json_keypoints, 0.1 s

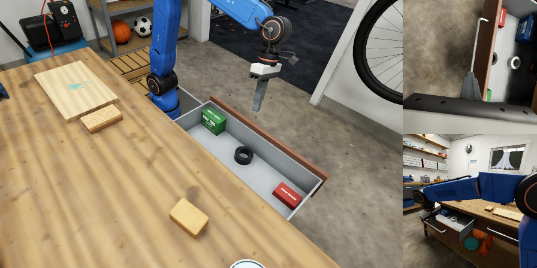R 921 -73 129, 18 -26 -95, 0 -96 27, 0. Camera 1266 -700 691, -49 48 -73, 67 74 4
{"arm": {"points": [899.9, -42.0, 242.5, 921.4, -63.8, 126.0, 921.4, -83.1, 131.3]}}

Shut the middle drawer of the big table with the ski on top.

{"arm": {"points": [905.3, -33.9, 193.1, 926.3, -57.8, 77.0, 926.3, -76.9, 82.7]}}
